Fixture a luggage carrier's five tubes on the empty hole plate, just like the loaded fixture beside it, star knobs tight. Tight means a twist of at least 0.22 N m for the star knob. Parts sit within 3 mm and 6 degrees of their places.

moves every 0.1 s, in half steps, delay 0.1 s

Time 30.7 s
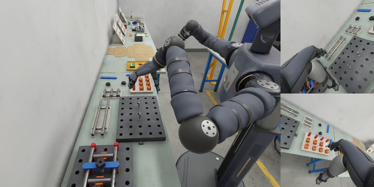C535 R550595501500600500404500530096t515488623i521606624m504606625r487607622l472604602e621577551 L506590399500600500596500471096t515512623i521394624m504394625r487393622l472396602e537574318

hold
Lm500502500
Li498500500m500519499r500511501l500502501
Li496500500m500544485r500542494l502524507
Li495500500m501555462r502563467l506554496
Lm502541456r503551448l507561468
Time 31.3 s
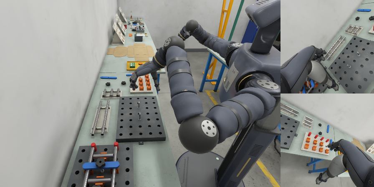C535 R550595501500600500404500529096t515488623i521606624m504606625r487607622l472604602e621577551 L506590399500600500596500471085t515512623i518395624m504428617r487423620l473411608e537574318

Li498500500m502517469r502523457l505538455
Lm501504488l501510466
Lm500501494l500499484
Lm500500495r500500498
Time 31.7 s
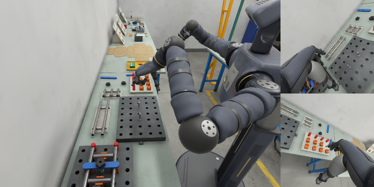C535 R550595501500600500404500529096t515488623i521606624m504606625r487607622l472604602e621577551 L506590399500600500596500471071t515512623i515395624m506456579r490461571l478461564e537574318

Rm500498500 Lr500499496l501500496
Ri498500500m500481499r500489501l500498501 Lm500500499r500500498
Ri496500500m500456485r500458494l502476507 Lr500500498
Ri495500500m502445462r502437467l506446496 Lr500500499
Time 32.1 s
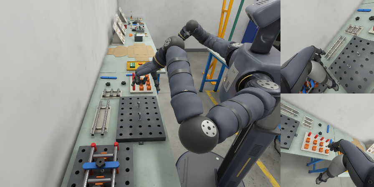C535 R550595501500600500404500529096t515488623i520606624m504594625r487599622l472602603e621577551 L506590399500600500596500471072t515512623i515394624m506456574r490460568l479461560e537574318

Rm502459456r503450448l507439468
Ri498500500m502483469r502477457l505462455
Rl501489465
Rm500499494l500500486
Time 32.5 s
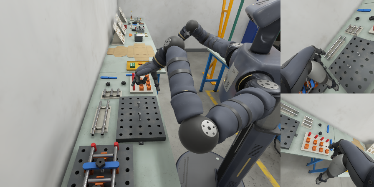C535 R550595501500600500404500530072t515488623i516605624m506544579r490540572l479538570e621577551 L506590399500600500596500471071t515512623i515394624m506457575r490460567l479461559e537574318

Rt500501500i500499500m500500496r500501495l500501494 Lt500499500i500501500
R484500495500496500500t500509501i500491501m500500497 L495500484t500491502i500509502
R456502490500490500500t500513501i500489501 L485500459t500488501i500512501
R431506483500482500500t500515501i500485501 L476500433t500485501i500515501
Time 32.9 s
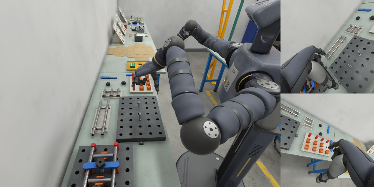C535 R547595500500600500404500527064t515493624i516599625m506544575r490540567l478539560e620577551 L506590397500600500596500471064t515507624i515400625m506457575r490460567l479461559e538575317

R413512479500478500500t500513500i500486500 L467500411t500489500i500512500
R405522478500476500500t500513500i500487500 L466500403t500489500i500512500
R405532478500476502500t500514500i500488500 L467500405t500488500i500512500
R411544481500480502500t500503500i500498500 L471498419t500488500i500512500
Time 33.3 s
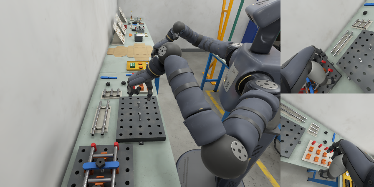C535 R528598496501600500401501511038t515510624i516582625m506544575r490540566l478539560e607580547 L499590378500600500596500471040t515492625i516417625m506457575r490460567l479461559e548576305

R419556483500482502500t500510499i500489499m500500498r500500498l501500498 L478500437t500490500i500512500
R426570485500484502500t500501500i500496500m500500499r500500499l501500500e465528477 L485500459t500491500i500505500
R436580488500488502500t500503500e473532479 Lt499500500
R450590490500492502500t500504500i500496500l500500501e483536483 Lt501492498i501511498m500500498r500499498l500500499
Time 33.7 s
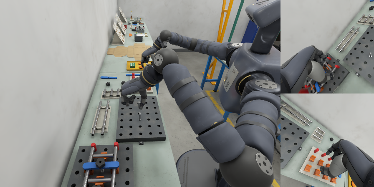C535 R511611492501600500400501498026t515518624i516573625m506544573r490540565l479539559e597586541 L494590366500600500596500471021t515479625i516429626m506457575r490460567l479461559e557577297

R464598493500494502500t501517497i501483497m500500498r500500498l500500498 Lt500497500i499502500m501500500r500500499l500500501
R476594495t500504500i500496500m500500501r500500501l500500499 Lt500491498i500507498m500500499r500500499l500500499
R488586498t499496501i499506501r500500501l500500501 Lt501483496i502515496m500500497r500500497l500500498
R494574500t499491501l500500501 Lt500501501i500497501m500500501r500500501l500500501
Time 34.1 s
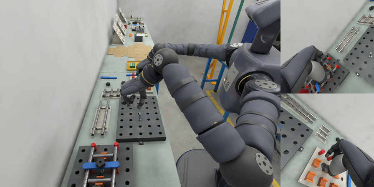C535 R504631490500600500400500494013t515527623i516565624m506544573r490540565l479539559e594594537 L494590366500600500596500471011t515473623i516435624m506457573r490460566l479461559e557577297

R498558500 Lt500506502i499492502r500500501
R500534500 Ll500500502
R500514500
hold
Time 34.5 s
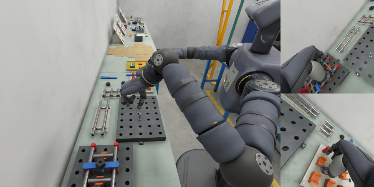C535 R503642490500600500400500494025t515520624i515574626m506544574r490540566l478539560e595600536 L495590366500600500596500471015t515475625i516431625m507457575r490460566l478461560e557577297

hold
R502500500
R502514500
R502526502i500499500
R502526502t501505500i501494499m500500499r500500499
